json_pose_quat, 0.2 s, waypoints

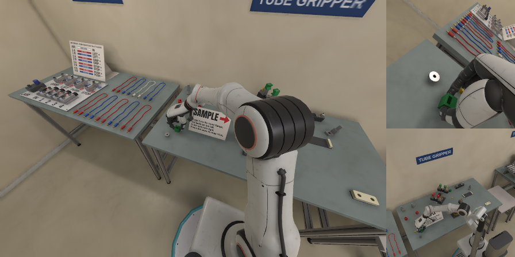R 471 479 32, 0 0 -100, -9 100 0, 11, tips 22 45 176, 22 91 178, 10 63 90, -14 59 81, -31 59 73. Base. Camera 13 187 643, 61 24 -76, 38 -93 0
{"arm": {"position": [0.471, 0.479, 0.032], "rotation": [0.001, -0.043, 0.999, 0.000], "gripper": 0.011, "thumb": [0.022, 0.045, 0.176], "index": [0.022, 0.091, 0.178], "middle": [0.010, 0.063, 0.090], "ring": [-0.014, 0.059, 0.081], "little": [-0.031, 0.059, 0.073]}, "base": [0.000, 0.000, 0.000]}

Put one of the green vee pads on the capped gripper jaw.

{"arm": {"position": [0.472, 0.477, 0.040], "rotation": [-0.002, -0.043, 0.999, -0.007], "gripper": 0.000, "thumb": [0.023, 0.058, 0.173], "index": [0.024, 0.079, 0.174], "middle": [0.010, 0.063, 0.089], "ring": [-0.015, 0.060, 0.080], "little": [-0.030, 0.059, 0.073]}, "base": [-0.001, 0.000, 0.000]}
